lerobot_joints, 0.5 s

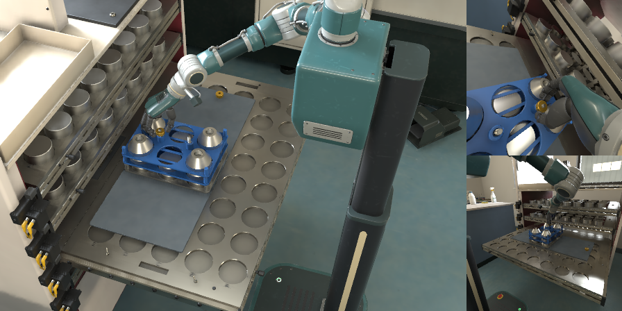R joints 38 48 -67 89 53 -32 5, 546 -155 145, 4 3 -100, 81 59 5, 31, tips 15 24 124, 24 70 125, 6 70 125, -10 40 62, -21 39 57. Torso joints 814. Base. Camera -23 999 1394, 19 -66 -73, -96 -29 1
{"j1.pos": 38.0, "j2.pos": 48.2, "j3.pos": -66.6, "j4.pos": 88.8, "j5.pos": 53.0, "j6.pos": -32.4, "j7.pos": 5.1, "grip.pos": 33, "thumb_x.pos": 14.9, "thumb_y.pos": 23.9, "thumb_z.pos": 124.4, "index_x.pos": 23.6, "index_y.pos": 70.3, "index_z.pos": 125.5, "middle_x.pos": 6.4, "middle_y.pos": 70.2, "middle_z.pos": 125.0, "ring_x.pos": -9.9, "ring_y.pos": 40.2, "ring_z.pos": 62.5, "little_x.pos": -21.2, "little_y.pos": 38.8, "little_z.pos": 56.8, "t1.pos": 813.8, "forward.pos": 0.0, "left.pos": 0.0, "turn_left.pos": 0.0}

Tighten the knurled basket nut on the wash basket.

{"j1.pos": 45.5, "j2.pos": 43.5, "j3.pos": -68.2, "j4.pos": 71.7, "j5.pos": 101.7, "j6.pos": -46.9, "j7.pos": -66.0, "grip.pos": 33, "thumb_x.pos": 15.1, "thumb_y.pos": 24.2, "thumb_z.pos": 124.4, "index_x.pos": 23.5, "index_y.pos": 70.0, "index_z.pos": 125.4, "middle_x.pos": 6.5, "middle_y.pos": 70.3, "middle_z.pos": 124.9, "ring_x.pos": -9.9, "ring_y.pos": 40.3, "ring_z.pos": 65.8, "little_x.pos": -21.3, "little_y.pos": 38.8, "little_z.pos": 58.7, "t1.pos": 813.2, "forward.pos": 0.0, "left.pos": 0.0, "turn_left.pos": 0.0}
